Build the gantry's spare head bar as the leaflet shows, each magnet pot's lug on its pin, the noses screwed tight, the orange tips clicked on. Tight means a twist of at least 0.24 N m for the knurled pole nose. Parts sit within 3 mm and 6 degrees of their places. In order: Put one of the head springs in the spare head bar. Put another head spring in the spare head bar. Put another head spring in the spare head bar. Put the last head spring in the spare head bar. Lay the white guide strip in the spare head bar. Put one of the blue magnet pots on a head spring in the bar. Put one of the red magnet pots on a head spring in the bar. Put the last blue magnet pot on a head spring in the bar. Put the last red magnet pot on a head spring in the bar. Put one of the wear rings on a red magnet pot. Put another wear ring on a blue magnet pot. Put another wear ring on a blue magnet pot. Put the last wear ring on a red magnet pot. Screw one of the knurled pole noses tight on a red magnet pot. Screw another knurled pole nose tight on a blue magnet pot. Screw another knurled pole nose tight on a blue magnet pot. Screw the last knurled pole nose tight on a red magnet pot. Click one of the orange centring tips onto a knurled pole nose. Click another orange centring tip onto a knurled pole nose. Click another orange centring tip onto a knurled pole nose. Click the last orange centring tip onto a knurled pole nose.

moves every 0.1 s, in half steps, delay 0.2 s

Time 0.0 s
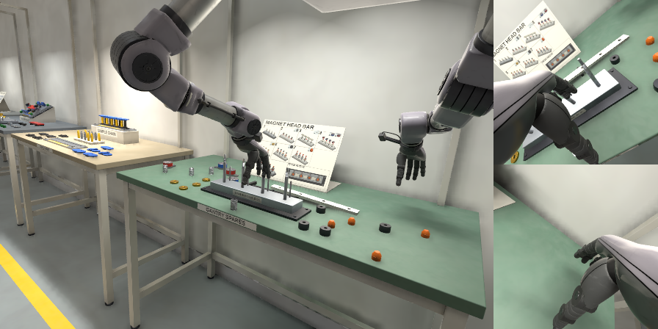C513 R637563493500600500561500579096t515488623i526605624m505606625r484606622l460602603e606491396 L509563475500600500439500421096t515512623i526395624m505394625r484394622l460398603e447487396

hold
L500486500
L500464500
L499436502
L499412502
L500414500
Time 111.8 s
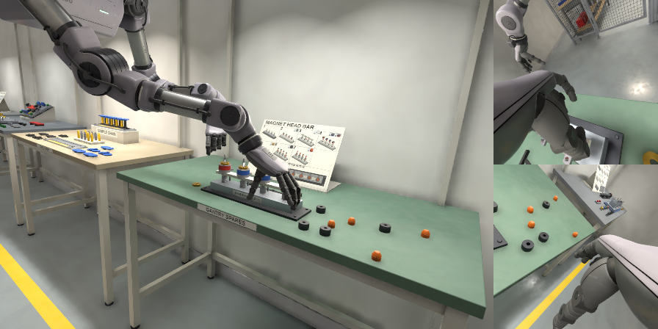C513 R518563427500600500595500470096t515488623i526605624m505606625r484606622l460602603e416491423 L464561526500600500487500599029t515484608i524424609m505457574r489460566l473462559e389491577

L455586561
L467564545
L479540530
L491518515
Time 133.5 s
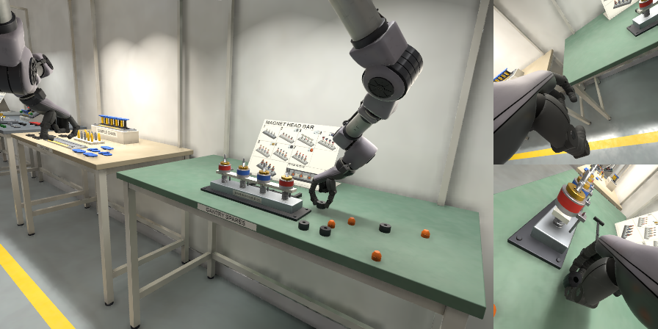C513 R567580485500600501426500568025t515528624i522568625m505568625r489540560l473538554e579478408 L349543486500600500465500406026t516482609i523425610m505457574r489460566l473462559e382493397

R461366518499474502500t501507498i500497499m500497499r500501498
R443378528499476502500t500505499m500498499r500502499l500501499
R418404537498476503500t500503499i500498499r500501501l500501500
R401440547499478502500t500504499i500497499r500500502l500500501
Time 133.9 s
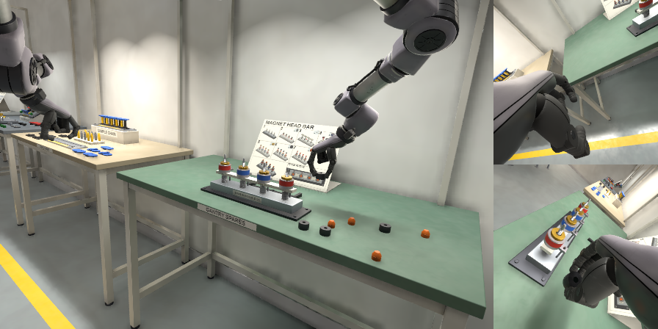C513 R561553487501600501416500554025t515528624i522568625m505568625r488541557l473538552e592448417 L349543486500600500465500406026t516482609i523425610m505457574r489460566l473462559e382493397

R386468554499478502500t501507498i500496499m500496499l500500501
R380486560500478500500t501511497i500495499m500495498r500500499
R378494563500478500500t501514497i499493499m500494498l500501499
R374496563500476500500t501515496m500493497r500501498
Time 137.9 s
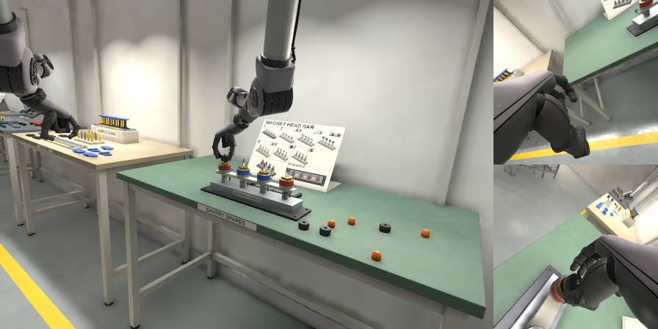C513 R478557526500600499413500550037t515520625i523572626m505572625r488542559l472539553e511499437 L349543486500600500465500406026t516482609i523425610m505457574r489460566l473462559e382493397

R473498516502500501500t500507499l500499503
R484496525t499508499
R496496533t498509499
R508496536t496507499
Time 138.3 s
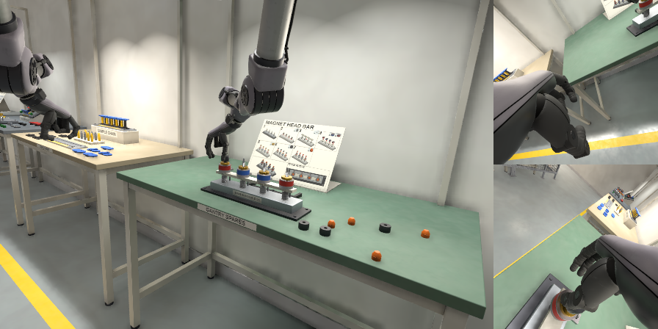C513 R471557527500600499413500550037t517519625i523572626m505571625r489540564l473538557e507497440 L349543486500600500465500406026t516482609i523425610m505457574r489460566l473462559e382493397

R522498537t493505499
R532500524t493499500
R534502509t494495501
R531504496t496492501
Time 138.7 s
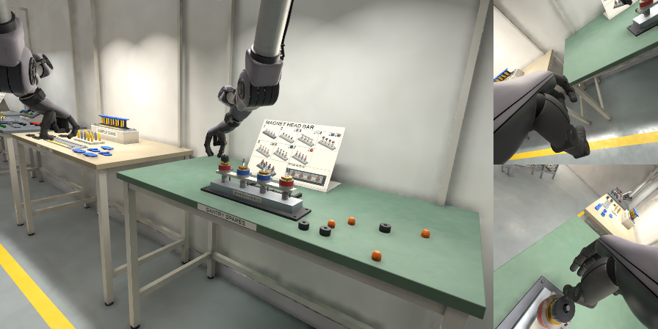C513 R472557533500600500414500550026t516531623i523572626m505571625r489540564l473538558e507493446 L348543486500600501465500406026t516482609i523425610m505457574r489460566l473462559e382493397

R527504484t498490502
R519504474t500488502
R506504464t502488502
R493506465t504491501
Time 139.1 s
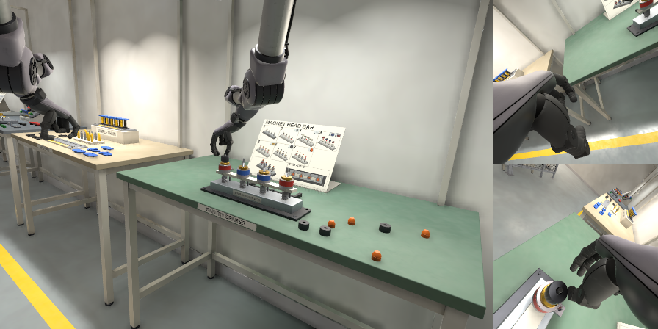C513 R478556533500600500413500550029t510528623i523572626m505571625r489540564l473538558e511495443 L349543486500600501465501406026t516482609i523425610m505457574r489460566l473462559e382493397

R481504470t506496500
R472502478t507501500
R468502487t506505500
R471500501t504508500
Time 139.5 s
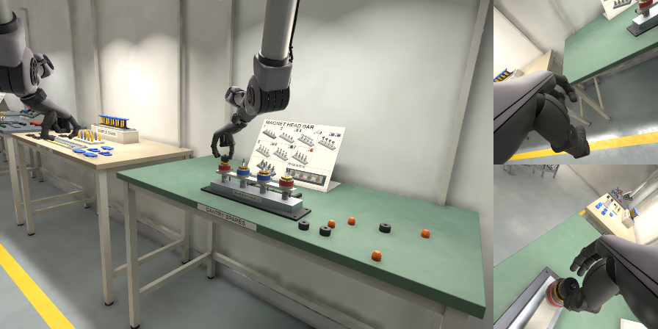C513 R477557527500600500413500550043t512513625i523572626m505571625r489540564l473538558e511499438 L349543486500600500465500406026t516482609i523425610m505457574r489460566l473462559e382493397

R477498514t502508500
R487498525t500508499
R497500531t498507499
R509498534t496507499
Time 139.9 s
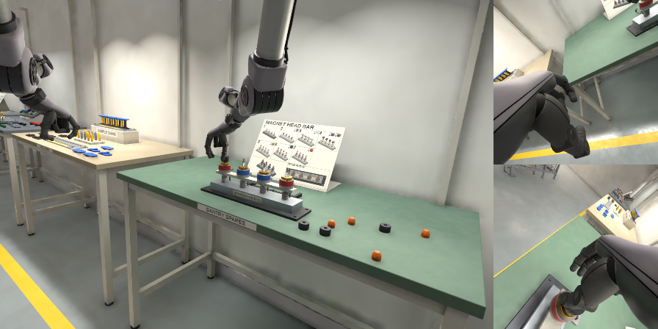C513 R471557527500600500413500550039t519518625i523572626m505571625r489540564l473538558e506497440 L349543486500600500465500406026t516482609i523425610m505457574r489460566l473462559e382493397

R522498533
R531500522t493499500
R534502509t493494501
R533504497t494492501
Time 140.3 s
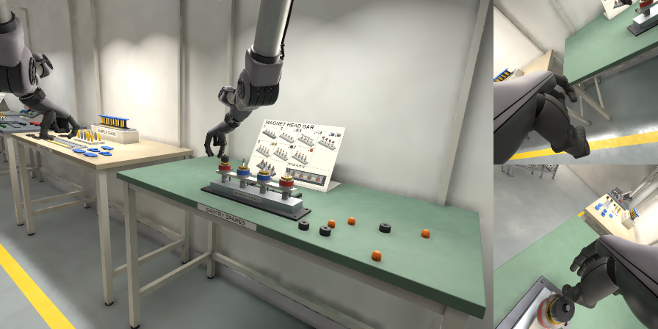C513 R472557533500600500413500550026t519530623i523572626m505571625r489540564l473538558e506493446 L348543486500600501465500406026t516482609i523425610m505457574r489460566l473462559e382493397

R527506484t496489502
R520506472t498488502
R508506465t501488502
R495508462t504490501
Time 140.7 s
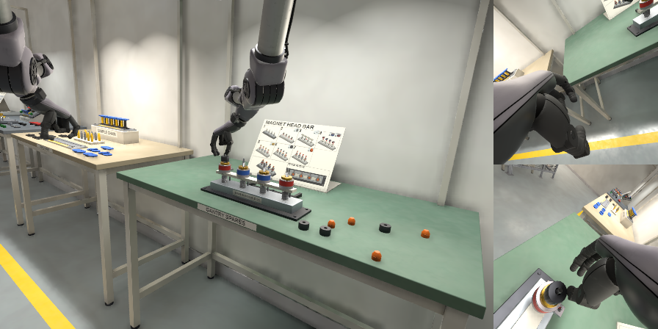C513 R478557533500600501413500550029t510528623i523572626m505571625r489540564l473538558e510495443 L349543486500600501465501406026t516482609i523425610m505457574r489460566l473462559e382493397

R482506465t507495501
R473504476t507500501
R469502490t506505500
R472498504t504507500
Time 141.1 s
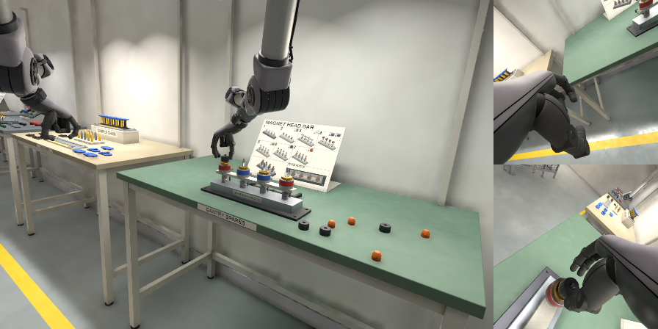C513 R477557527500600500413500550043t513513625i523572626m505571625r489540564l473538558e510499438 L349543486500600500465500406026t516482609i523425610m505457574r489460566l473462559e382493397

R475498513t502509499
R487498525t500509499
R498500529t498507499
R510498532t496506499
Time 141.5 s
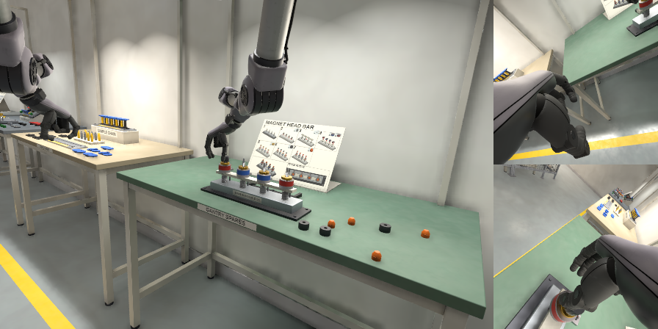C513 R471558527500600500413500550037t519519625i523572626m505571625r489540564l473538558e506497440 L349543486500600500465500406026t516482609i523425610m505457574r489460566l473462559e382493397

R522498533
R532500524t493499500
R534502509t493494501
R532504494t494492502
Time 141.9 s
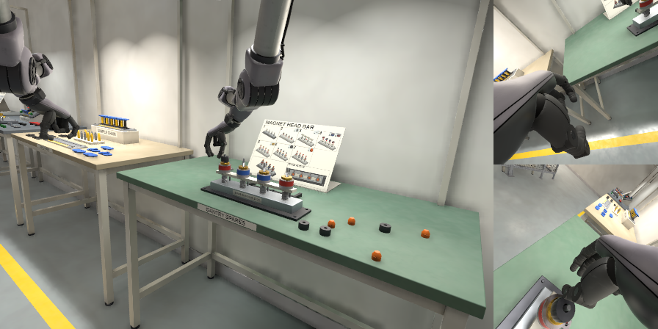C513 R472557533499600500413500550026t519530623i523572626m505571625r489540564l473538558e506493446 L348543486500600501465500406026t516482609i523425610m505457574r489460566l473462559e382493397

R528506482t496490502
R520506472t498488502
R508508465t501488501
R498508466t504490501
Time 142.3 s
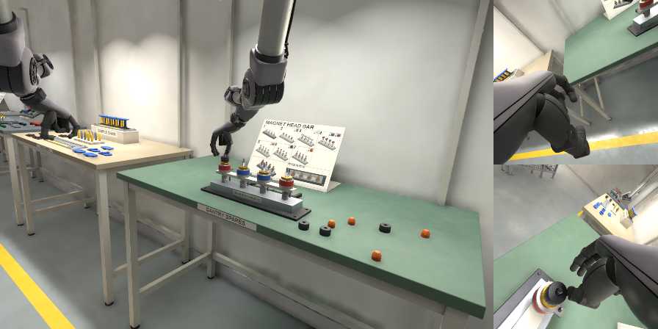C513 R478557533500600501413500550029t510528624i523572626m505571625r489540564l473538558e510495443 L349543486500600501465501406026t516482609i523425610m505457574r489460566l473462559e382493397

R495506478t507495501
R496502491t507500501
Rt507503500
Rt505506500
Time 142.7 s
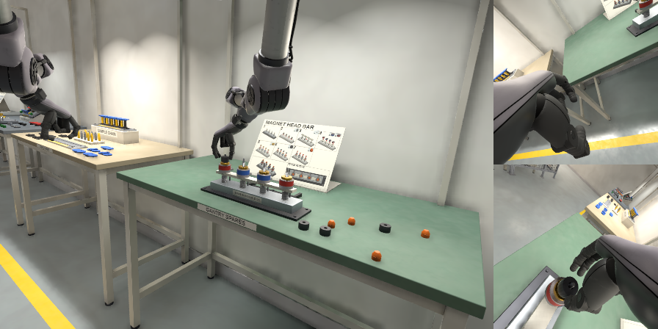C513 R478558528500600500413500550042t511514625i523572626m505571625r489540564l473538558e512498440 L349543486500600500465500406026t516482609i523425610m505457574r489460566l473462559e382493397

R493500496t503507499
R484500488t502508499
R475500484t501509499
R470500491t501510499
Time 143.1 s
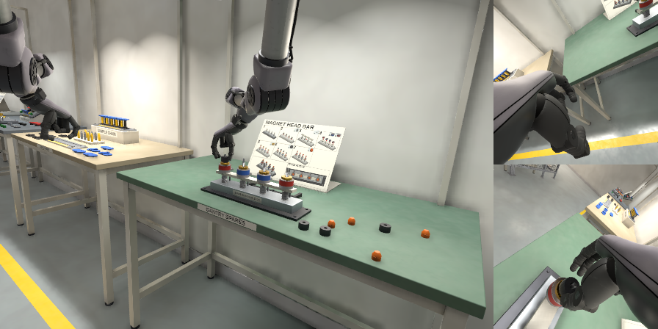C513 R478558528500600500413500550041t516515625i523572626m505571625r489540564l473538558e511498439 L349543486500600500465500406026t516482609i523425610m505457574r489460566l473462559e382493397

R472498504t501511499
R476498516t500510499
R486498527t499508499
R499500532t498503500
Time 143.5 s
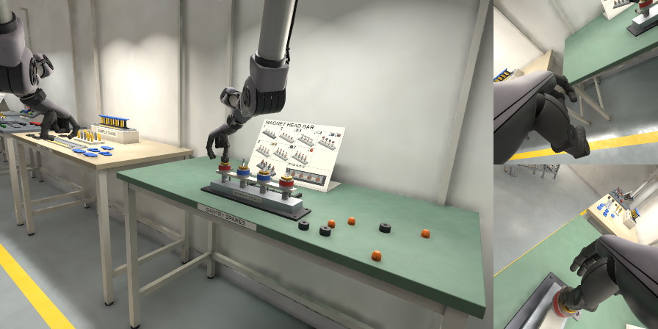C513 R472558526500600500413500550033t518523624i523572626m505571625r489540564l473538558e507498439 L349543486500600500465500406026t516482609i523425610m505457574r489460566l473462559e382493397

R510500532t496501500
R520500529t495498500
R528500520t495495500
R532502508t495492501
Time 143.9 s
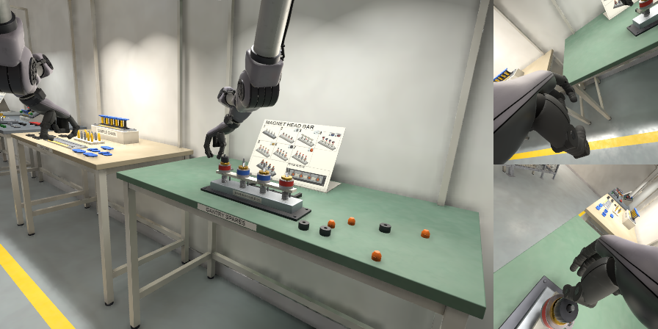C513 R471558532500600500413500550026t518531623i523572626m505571625r489540564l473538558e506494445 L348543486500600500465500406026t516482609i523425610m505457574r489460566l473462559e382493397

R533502497t496490501
R527504484t498488502
R520506472t500487502
R509506463t502488502
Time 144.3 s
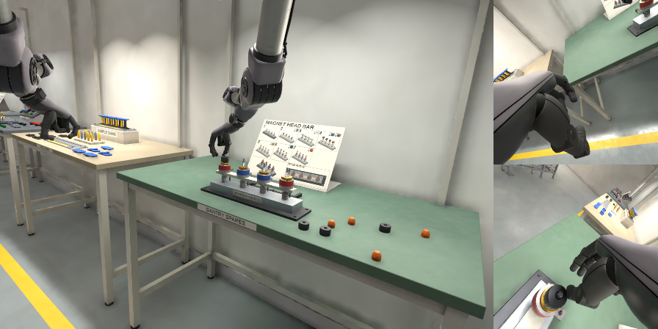C513 R476557534500600500413499550027t512530623i523572626m505571625r489540564l473538558e509494445 L349543486500600501465501406026t516482609i523425610m505457574r489460566l473462559e382493397

R494508461t505490501
R481506467t507496501
R472502478t507501501
R471500489t504505500
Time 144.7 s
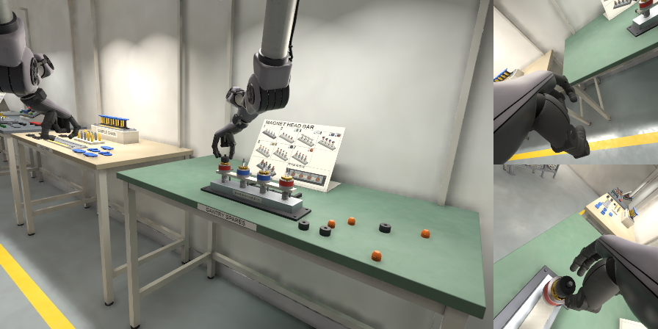C513 R478558528500600500413500550042t512514625i523572626m505571625r489540564l473538558e511498439 L349543486500600500465500406026t516482609i523425610m505457574r489460566l473462559e382493397

R475500503t502507500
R479498515t501508499
R487498525t500507499
R497498531t498507499
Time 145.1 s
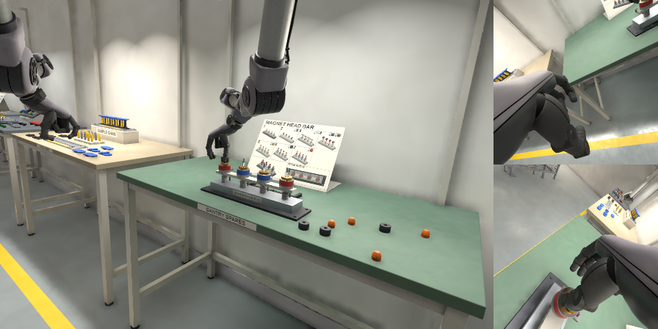C513 R472558526500600500413500550040t518517625i523572626m505571625r489540564l473538558e507498439 L349543486500600500465500406026t516482609i523425610m505457574r489460566l473462559e382493397

R508498536t496507499
R522498533
R532500524t493499500
R535502508t493495501
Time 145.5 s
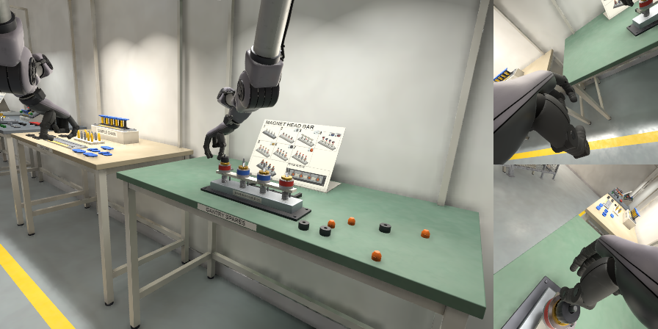C513 R471558532499600500414500550028t521528623i523572626m505571625r489540564l473538558e506494445 L348543486500600500465500406026t516482609i523425610m505457574r489460566l473462559e382493397

R534504495t494492501
R528506482t496490502
R520506472t498488502
R508506465t501488502
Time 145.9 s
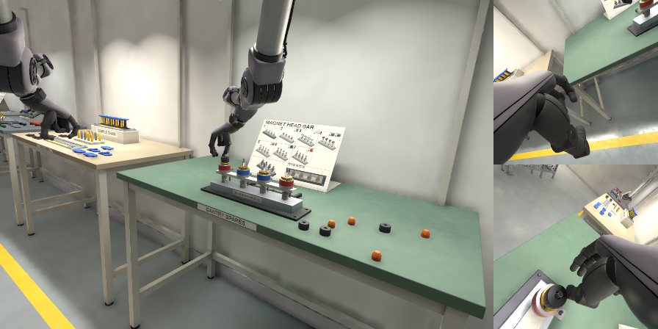C513 R477557534500600500413500550026t512531623i523572626m505571625r489540564l473538558e509494445 L349543486500600501465501406026t516482609i523425610m505457574r489460566l473462559e382493397

R494506464t504490501
R481506467t506494501
R473504476t507500500
R468502487t507505500
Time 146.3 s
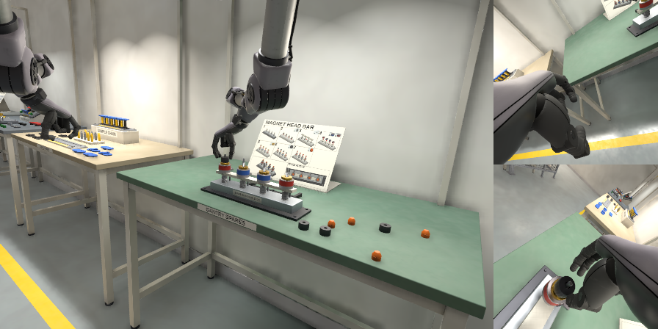C513 R478558528500600500413500550041t509515625i523572626m505571625r489540564l473538558e511498439 L349543486500600500465500407026t516482609i523425610m505457574r489460566l473462559e382493397

R471500494t506508500
R479498492t503509500
R503500488t501508499
R535502489t498504499r500500501
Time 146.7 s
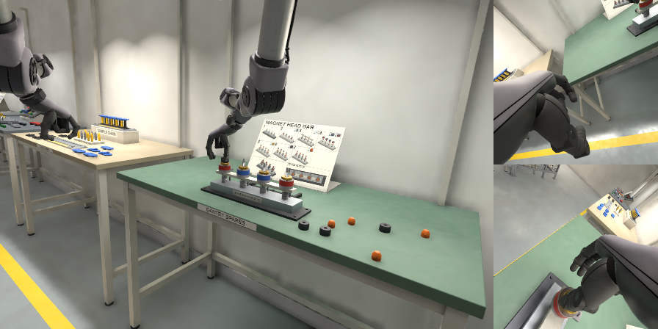C513 R472558526500600500413500550039t517517625i523572626m505571625r489540564l473538558e508499437 L349543486500600500465500406026t516482609i523425610m505457574r489460566l473462559e382493397

R552504499t498498500i500503500m500503501l500499501
R546504512m500503500r500500502l500499502
R525506516t499497500
R510502511
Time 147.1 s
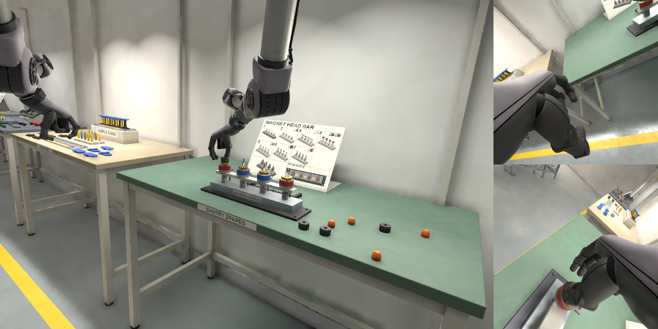C513 R479559524500600500413500550037t516521624i523573626m505573625r489540565l473538558e514500436 L349543486500600500465500406026t516482609i523425610m505457574r489460566l473462559e382493397

hold
hold
hold
R500500500500480500500
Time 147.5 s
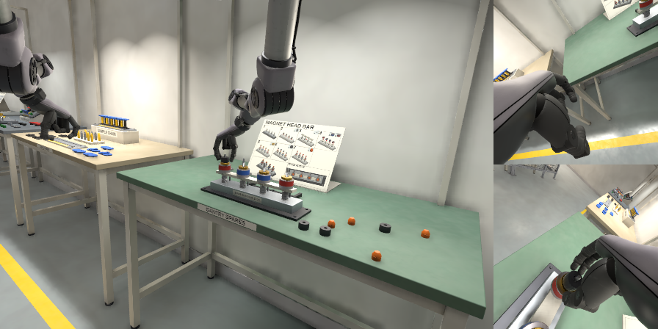C513 R481559526500600500413500550040t515519624i523575626m505574625r489540566l473537559e514499438 L349543486500600500465500406026t516482609i523425610m505457574r489460566l473462559e382493397

R500502500500456500500
R501500503500432500500
R499500502500418500500t500502500i500497499m500499500
R501496503500426500500t500505500i500495499m500496500
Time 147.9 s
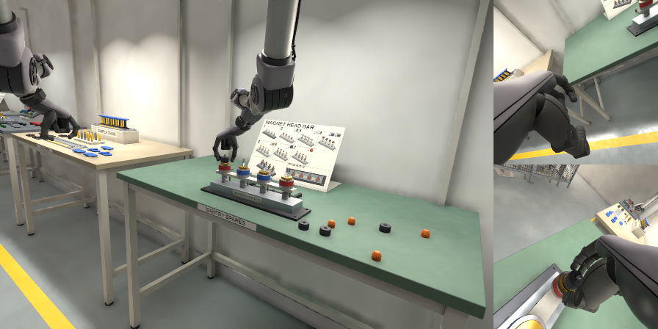C513 R481560526500600500403500525040t515519624i523575626m505574625r489540566l473537559e513494445 L349543486500600500465500406026t516482609i523425610m505457574r489460566l473462559e382493397

R499496502500444500500t500506500i499494500m500494500
R500498500498472499500t500508500i499492500m500492500
Ri500496500m500496500
R501500498498498499500t500503500i500500499m500501500
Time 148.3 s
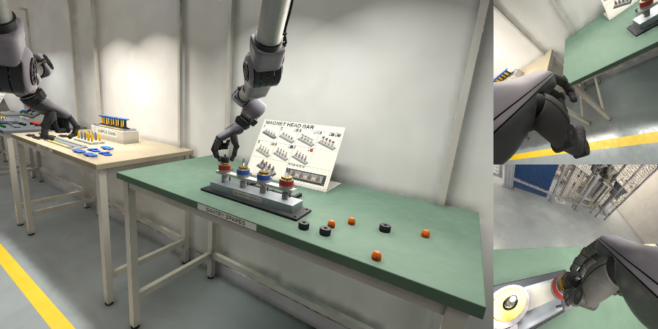C513 R481559527500600500401500485028t515525624i522568625m505569625r489540566l473537559e507479460 L349543486500600501465500406026t516482609i523425610m505457574r489460566l473462559e382493397

Rt500506499i500496499m500497499
Rt502519494i499489497m500489496r500500497l500500498
Rt503530488i499482495m500482493
Rt504533486i499482494m500482492r500500497l500500497
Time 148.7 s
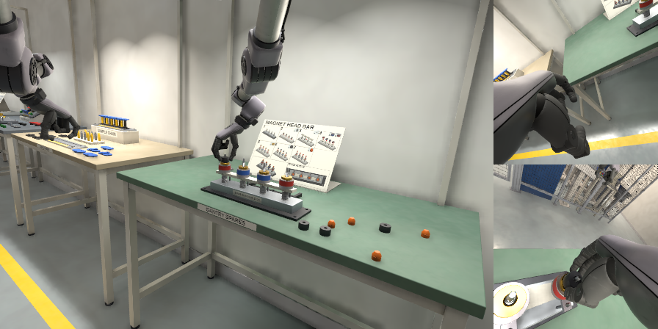C513 R481559526500600500401500484025t515528624i522567625m505568625r489540565l473537559e506478461 L349543486500600500465500406026t516482609i523425610m505457574r489460566l473462559e382493397

R500500500500504500500t504533486i498481494m500481492r500500497
R503500499500524500500l500500498
R504500500500544500500r500500497l500500498
R506502499501570498500r500500497l500500498
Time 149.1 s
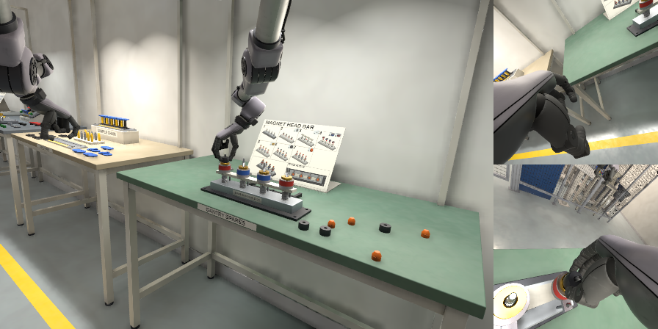C513 R481559526500600499401500490022t515529624i522566625m505567625r489540561l473537556e508482458 L349543486500600501465500406026t516482609i523425610m505457574r489460566l473462559e382493397

R504502498501592498500
R504500498502592501500r500501497l500501498
R504500498502578501500
R504500498500548500500
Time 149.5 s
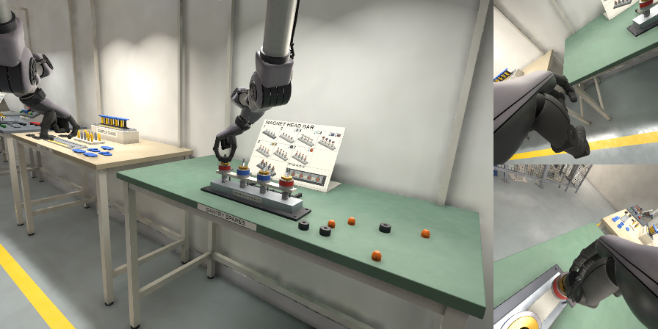C513 R481559526500600500410500545022t514530624i522566625m505568625r488541558l473537554e514498439 L348543486500600500465500406026t516482609i523425610m505457574r489460566l473462559e381493397

R504500498501522498500t507532486r500501499l500501498
R506500499501506498500
hold
hold
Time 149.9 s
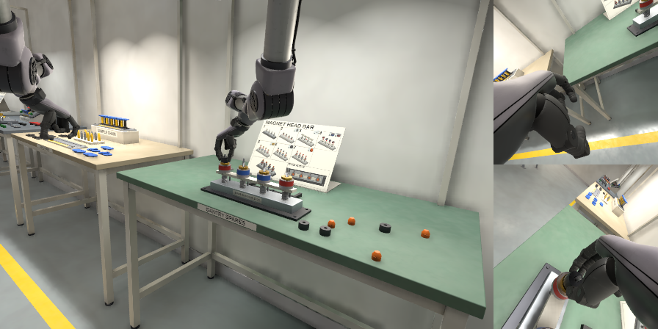C513 R481559526499600500422499563022t514530624i522566625m505568625r488542556l473539551e514501434 L348543486500600500465500406026t516482609i523425610m505457574r489460566l473462559e382493397

R506500499498518499500r500501500l500501500
R504500498498540499500
R502502497499568497500
R502502497499590497500
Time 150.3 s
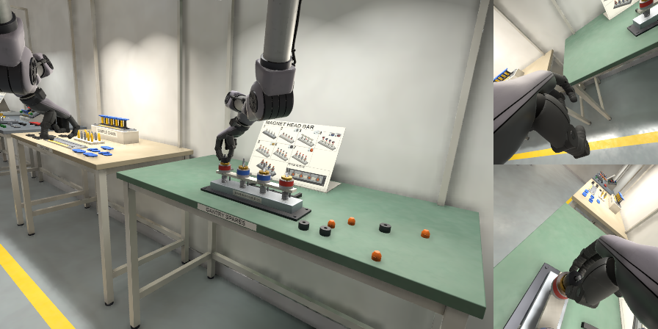C513 R481559526499600500431500572022t514530624i522567625m505568625r488543556l472540551e513502431 L349543486500600500465500406026t516482609i523425610m505457574r489460566l473462559e382493397

R502500497501588498500
R502500497501572498500
R502500497501542498500
R504500498499520497500
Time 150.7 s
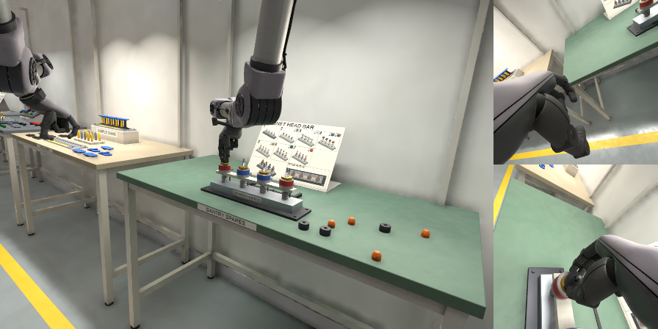C513 R480559526499600500479500598022t512530624i522567625m505568625r488543556l472540551e504505423 L348543486500600500465500406026t516482609i523425610m505457574r489460566l473462559e382493397

Rt511531487m500479491
hold
hold
R504500498498514499500
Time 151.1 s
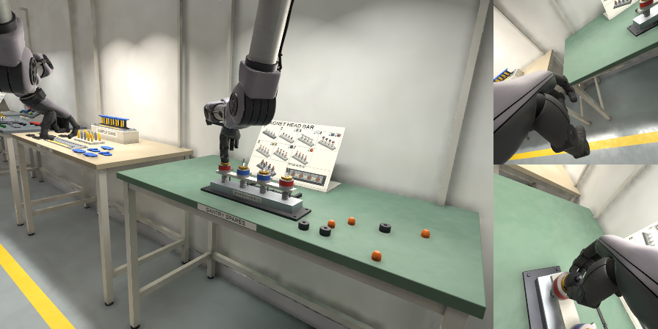C513 R480559526499600501487499599022t512530624i522566625m505568626r488543556l472540551e502505423 L349543486500600501465500406026t516482609i523425610m505457574r489460566l473462559e382493397

R504500498498530499500
R504500498498540499500t510530487i498482494m500480492
R502500497499540497500
R504500498499528497500
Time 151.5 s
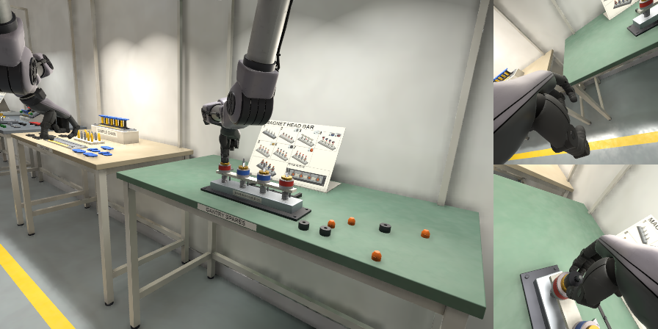C513 R480559526499600500503500600022t512530624i522566625m505568626r488543556l472540551e499505423 L348543486500600501465500406026t516482609i523425610m505457574r489460566l473462559e382493397

hold
R505500496498506499500t512530487m500480491
hold
Rt512527490i498484495m500482492
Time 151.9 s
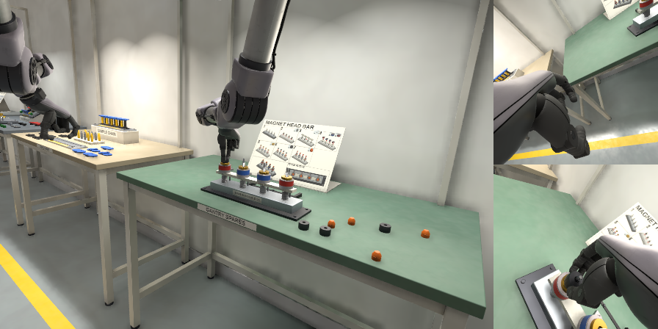C513 R480559526499600501514500599022t512530624i522566625m505569626r488543556l472540551e497504423 L349543486500600501465500406026t516482609i523425610m505457574r489460566l473462559e382493397

Rt506513496i499493498m500491497
R505498496t499500500i500501500m500500501
Rt500499500m500501500
R507498497t500499500
R506498499t500499500i500499500m500499499
Rt500498500i500500499m500500499
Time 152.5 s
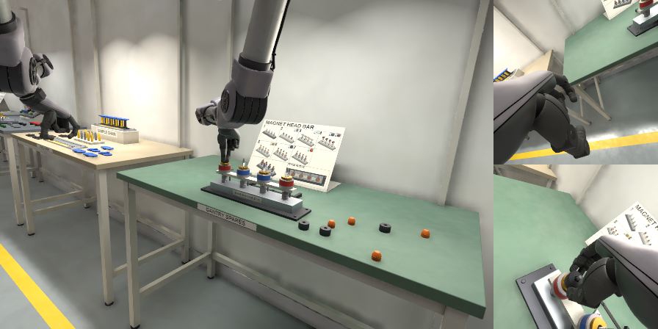C513 R480559526499600500515500599027t512529624i522569626m505572626r488543556l472540551e497504423 L349543486500600500465500406026t516482609i523425610m505457574r489460566l473462559e382493397

Rt500494500i500503499m500504499r500499501l500499501
Rt502490500i501507499m500508499r500499505l500499504
Ri501507500m500506500r500497507l501498505
Rt502495500i500504500m500501500r500498507l500498505
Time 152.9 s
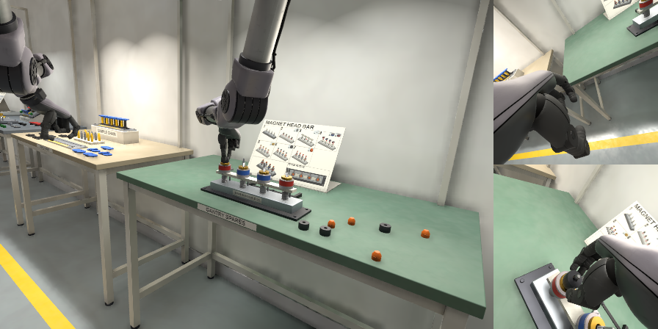C513 R480559526500600500515500599036t512523624i523573625m505575625r488542558l473539553e497504423 L349543486500600500465500406026t516482609i523425610m505457574r489460566l473462559e382493397

Rt502499500i500499500m500498500r500499505l500499504
R500482500m500497500l500500503
R501456498
R513444471500482500500m500499500r500500501
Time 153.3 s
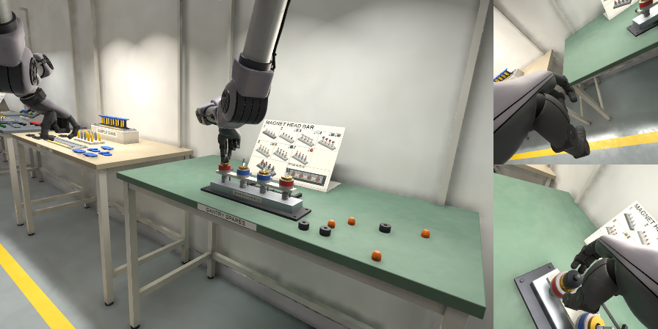C513 R480557526500600500515500599043t515518624i523576625m505576625r489540565l473537558e497504423 L349543486500600500465500406026t516482609i523425610m505457574r489460566l473462559e382493397

R532448430500458500500t500499501i500501501m500501500
R549482394498440499500
R555516377498434499500
R562542374498432499500
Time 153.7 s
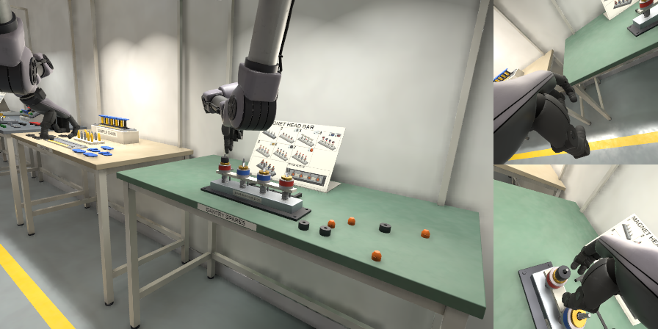C513 R486548514500600500491500600044t515518625i523577626m505576625r489540566l473538559e506509411 L349543486500600500465500406026t516482609i523425610m505457574r489460566l473462559e382493397

R570550372499430502500
R580552383499432502500
R589552391499432502500
R598552396497430501500
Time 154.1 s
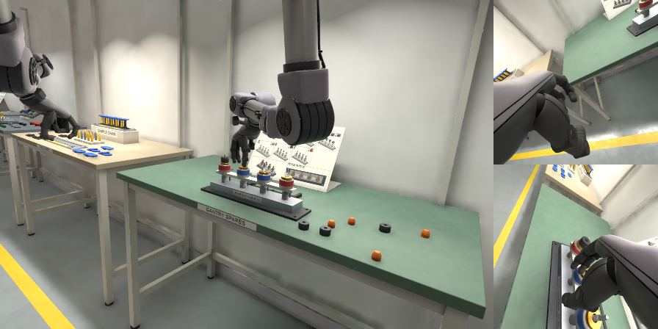C513 R500557489501600501446500584044t515518625i523577626m505576625r489540566l473538559e535508391 L349543486500600500465500406026t516482609i523425610m505457574r489460566l473462559e382493397

R607552399497430501500
R611552409498432503500
R614552411498432503500
R615548421499436502500
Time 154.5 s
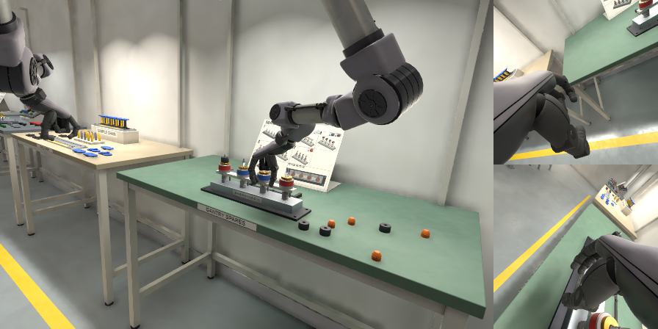C513 R520568468501600500413500548044t515518625i523577626m505576625r489540566l473538559e568490388 L349543486500600500465500406026t516482609i523425610m505457574r489460566l473462559e382493397

R611546428497438501500
R590536443497450501500
R564524462499464502500
R536514480500480500500
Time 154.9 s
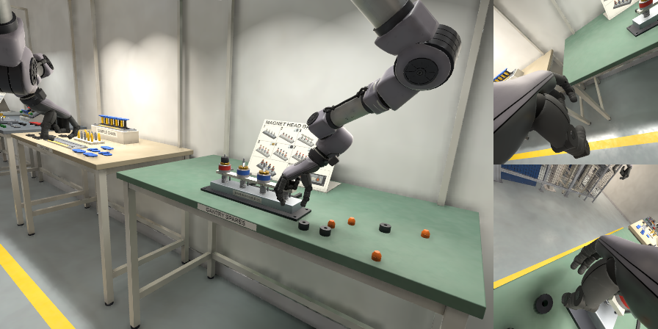C513 R541577454500600500400500509044t515518625i523577626m505576625r489540566l473538559e581478394 L349543486500600500465500406026t516482609i523425610m505457574r489460566l473462559e382493397

R516506493
hold
hold
R503526499t500502500i500497500m500499500
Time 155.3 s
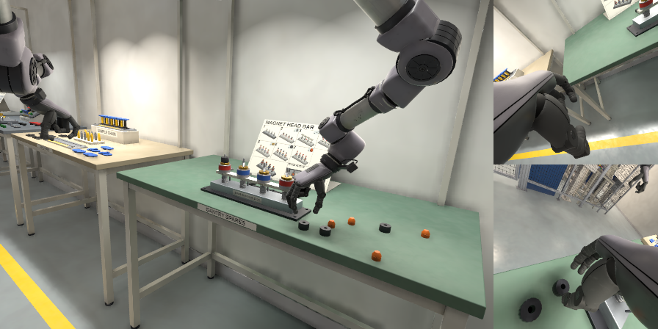C513 R546578451500600501400500500044t515518625i523577626m505576625r489540566l473538559e582477395 L349543486500600500465500406026t516482609i523425610m505457574r489460566l473462559e382493397

R504552498498500499500t500505500i499494500m500496500
R499560497t500506500i499493500m500495500
R498546499t500506500i499492500m500495500
R500526500t500505500m500495500
